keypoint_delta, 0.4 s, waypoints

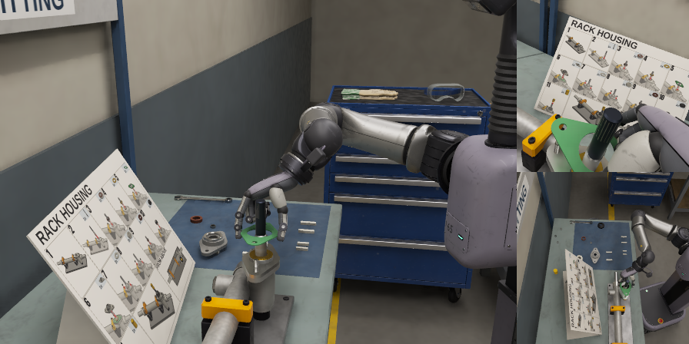R -1 395 857, -9 87 -49, -98 1 19, 40, tips 13 4 104, 13 75 106, 5 38 53, -8 36 47. Base. Camera 572, 0 31 95, 100 1 0

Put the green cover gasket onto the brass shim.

R500517499487499503515499497t500507500i500494500m500499501r500499500 B500500500
